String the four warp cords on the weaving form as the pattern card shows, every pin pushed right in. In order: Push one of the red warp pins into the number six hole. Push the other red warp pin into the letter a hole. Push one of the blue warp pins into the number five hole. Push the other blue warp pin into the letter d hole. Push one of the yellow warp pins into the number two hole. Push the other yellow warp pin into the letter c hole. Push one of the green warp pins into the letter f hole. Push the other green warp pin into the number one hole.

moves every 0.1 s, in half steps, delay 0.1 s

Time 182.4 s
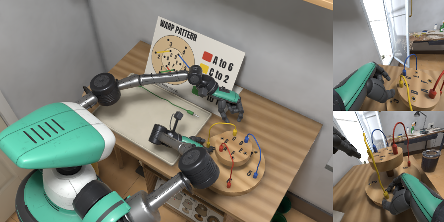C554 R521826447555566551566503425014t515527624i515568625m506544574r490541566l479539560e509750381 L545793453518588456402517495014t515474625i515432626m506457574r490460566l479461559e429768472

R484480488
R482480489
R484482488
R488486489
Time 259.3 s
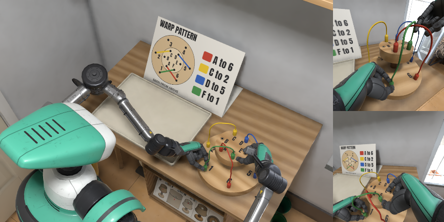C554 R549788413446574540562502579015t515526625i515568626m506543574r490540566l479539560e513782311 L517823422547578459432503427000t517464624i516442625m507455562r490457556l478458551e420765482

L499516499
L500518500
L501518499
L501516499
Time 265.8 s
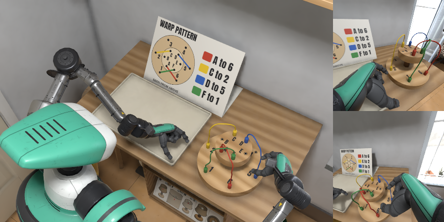C554 R559776396446574540562502579028t515517625i515577626m506544574r490540566l479539560e513779310 L493810435547578459432503427055t515501625i515405626m506456574r490460566l479460559e394756494

R504498478t500483500i500517500 L487496506
Rt500482499i500517499 L491498502
R500498497t500485498i500514498
hold
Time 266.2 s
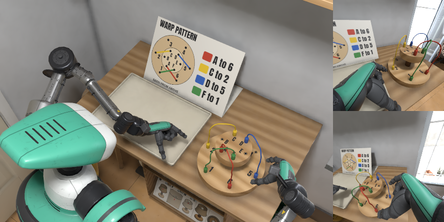C554 R560776391446574540562502579059t515497625i515598626m506544574r490540566l479539560e511778308 L490809436547578459432503427071t515512623i515394624m506456574r490460566l479460559e391756495

hold
hold
hold
hold
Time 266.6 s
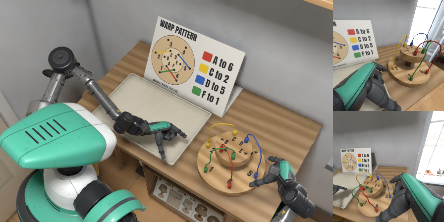C554 R560776391446574540562502579071t515488623i515604624m506544574r490540566l479539560e511778308 L490809436547578459432502427072t515512623i515394624m506456574r490460566l479460559e390756495

hold
hold
hold
hold
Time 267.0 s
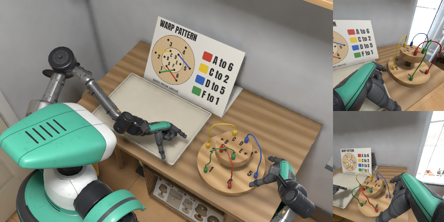C554 R560776391446574540562502579071t515488623i515604624m506544574r490540566l479539560e511778308 L490809436547578459432502427072t515512623i515394624m506456574r490460566l479460559e391756495

hold
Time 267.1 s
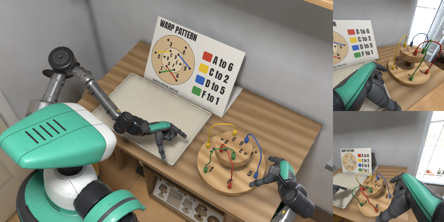C554 R560776391446574540562502579071t515488623i515604624m506544574r490540566l479539560e511778308 L490809436547578459432502427072t515512623i515394624m506456574r490460566l479460559e391756495

hold
hold
hold
hold
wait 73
done
